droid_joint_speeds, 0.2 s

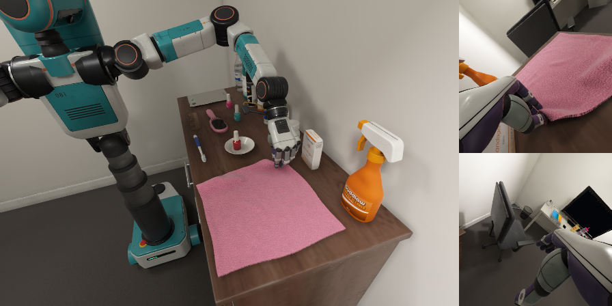R joints 94 10 -52 86 48 -112 55, 585 18 334, 0 0 -100, 100 0 0, 93, tips 15 -10 122, 21 103 119, 4 105 123, -13 105 119, -28 102 98. L joints 37 104 -60 98 111 -26 -17, 410 562 34, 0 -1 -100, -100 7 0, 3, tips 15 -34 123, 21 -52 120, 4 -51 124, -13 -48 119, -28 -50 106. Torso joints 369. Camera 864 332 459, -79 15 -60, 26 96 -11

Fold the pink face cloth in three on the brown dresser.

[0.00, 0.00, 0.00, 0.01, 0.00, -0.01, 0.00, 0.00, 0.000, 0.000, 0.000, 0.000, 0.000, 0.000, 0.000, 0.000, 0.000, 0.000, 0.000, 0.000, 0.000, 0.000, 0.000, -0.44, 0.10, 0.62, 0.26, -1.18, -0.08, 1.81, 1.00, 0.009, -0.084, -0.030, -0.004, 0.034, -0.011, 0.002, 0.022, -0.011, 0.000, 0.000, 0.000, 0.000, 0.000, 0.000, 0.000]
